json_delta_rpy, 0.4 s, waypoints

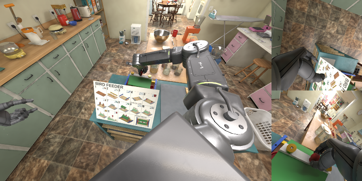R 563 -409 182, 1 1 -100, 47 -88 0, 22, tips 13 22 104, 17 57 106, 4 56 106, -11 50 103, -23 52 92. L 505 201 356, 22 -89 -40, 2 -41 91, 25, tips 13 -13 105, 13 -66 106, 6 -37 62, -8 -34 56, -18 -33 50. Base. Head -35 52. Camera 116 -43 685, 50 -35 -79, -57 -82 0

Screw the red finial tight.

{"right": {"position": {"x": 0.2, "y": -0.1, "z": 0.0}, "rotation": {"roll": -0.6, "pitch": 0.3, "yaw": -18.7}, "grip": 0.08, "thumb": {"thumb_x": 1.6, "thumb_y": 13.4, "thumb_z": -3.4}, "index": {"index_x": -0.6, "index_y": -9.0, "index_z": -2.2}, "middle": {"middle_x": 0.2, "middle_y": -5.5, "middle_z": -1.9}, "ring": {"ring_x": 0.0, "ring_y": 0.8, "ring_z": 0.0}, "little": {"little_x": 0.8, "little_y": 0.3, "little_z": 0.0}}, "left": {"position": {"x": -0.2, "y": 0.4, "z": -0.4}, "rotation": {"roll": 0.0, "pitch": 0.1, "yaw": 0.0}, "grip": 0.32, "thumb": {"thumb_x": 0.1, "thumb_y": 0.1, "thumb_z": 0.0}, "index": {"index_x": 0.0, "index_y": -0.1, "index_z": 0.0}, "middle": {"middle_x": 0.0, "middle_y": 0.0, "middle_z": 0.1}, "ring": {"ring_x": 0.0, "ring_y": -0.1, "ring_z": -0.7}, "little": {"little_x": 0.1, "little_y": 0.0, "little_z": 0.0}}, "base": {"forward": -0.1, "left": -0.1, "turn_left": 0.0}, "head": {"pan": 0.2, "tilt": 0.0}}
